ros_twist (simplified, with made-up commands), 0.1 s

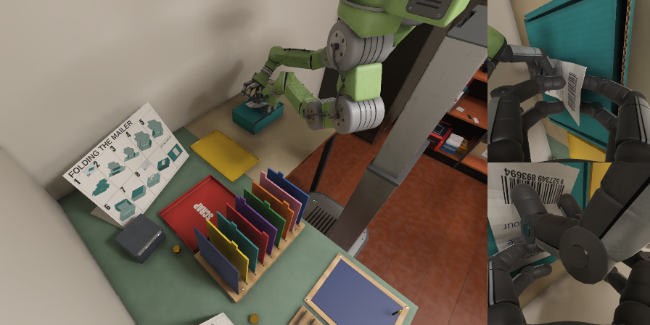R 605 21 885, 7 73 -68, 1 68 73, 44, tips 19 -29 130, 18 31 131, -18 30 130, -18 -31 131. L 534 -6 877, 57 -10 -82, -80 14 -58, 12, tips 19 16 134, 18 -12 129, -18 -12 129, -18 14 132. Base. Camera -154 837 1680, 46 -47 -76, -72 -70 0

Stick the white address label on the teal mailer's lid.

right_twist: {linear: {x: 0.000, y: 0.000, z: 0.000}, angular: {x: 0.00, y: 0.00, z: 0.00}}
right_gripper: {position: 0.054}
right_thumb: {thumb_x: 0.000, thumb_y: 0.000, thumb_z: 0.000}
right_index: {index_x: 0.000, index_y: 0.000, index_z: 0.000}
right_middle: {middle_x: 0.000, middle_y: 0.000, middle_z: 0.000}
right_ring: {ring_x: 0.000, ring_y: 0.000, ring_z: 0.000}
left_twist: {linear: {x: 0.000, y: 0.000, z: 0.000}, angular: {x: 0.00, y: 0.00, z: 0.00}}
left_gripper: {position: 0.050}
left_thumb: {thumb_x: 0.000, thumb_y: 0.087, thumb_z: 0.005}
left_index: {index_x: 0.000, index_y: -0.066, index_z: 0.007}
left_middle: {middle_x: 0.000, middle_y: -0.055, middle_z: 0.007}
left_ring: {ring_x: 0.000, ring_y: 0.087, ring_z: -0.006}
cmd_vel: {linear: {x: 0.000, y: 0.000}, angular: {z: 0.00}}
